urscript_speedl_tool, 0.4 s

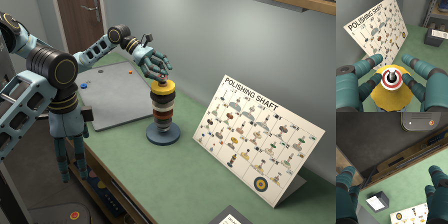R -208 459 451, 0 100 0, -20 0 98, 112, tips 19 -66 131, 19 66 131, -19 66 131, -19 -66 131. L -15 506 913, 76 50 -42, -49 0 -87, 28, tips 19 23 131, 19 -22 131, -19 -24 132, -19 24 131. Base. Camera 812, 0 60 80, 100 0 0

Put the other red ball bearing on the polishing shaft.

speedl(in_tool([0.000, 0.000, 0.000, 0.00, 0.00, 0.00]), a=5) # right
rq_move(0) # right
set_thumb([0.000, 0.000, 0.000]) # right
set_index([0.000, 0.000, 0.000]) # right
set_middle([0.000, 0.000, 0.000]) # right
set_ring([0.000, 0.000, 0.000]) # right
speedl(in_tool([0.000, 0.000, 0.000, 0.00, 0.00, 0.00]), a=5) # left
rq_move(93) # left
set_thumb([0.000, 0.072, 0.008]) # left
set_index([0.000, -0.060, 0.006]) # left
set_middle([0.000, -0.138, 0.038]) # left
set_ring([0.000, 0.131, 0.035]) # left
set_base([0.000, 0.000, 0.000])
